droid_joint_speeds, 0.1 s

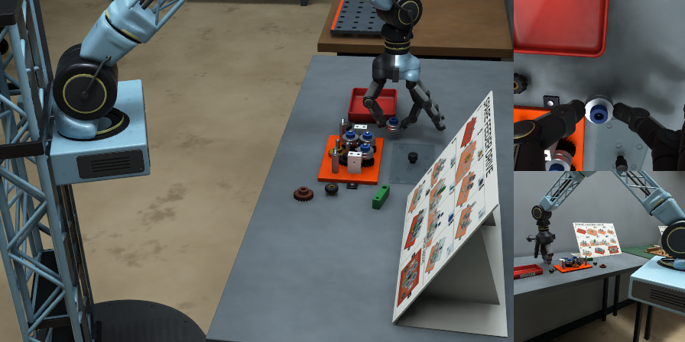R joints 2 40 10 93 -13 50 33, 774 47 48, -2 -6 -100, 95 -32 0, 32, tips 0 -29 175, 30 110 169, 0 26 177, -30 111 168. Torso joints 472. Camera 207 -1664 949, 11 86 -50, 99 -15 -5

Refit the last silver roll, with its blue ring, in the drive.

[-0.09, -0.33, -0.37, 0.30, 0.41, 0.04, 1.17, 0.89, 0.000, 0.000, 0.000, 0.000, 0.000, 0.000, 0.000, 0.000, 0.000, 0.000, -0.025, 0.018, -0.001]
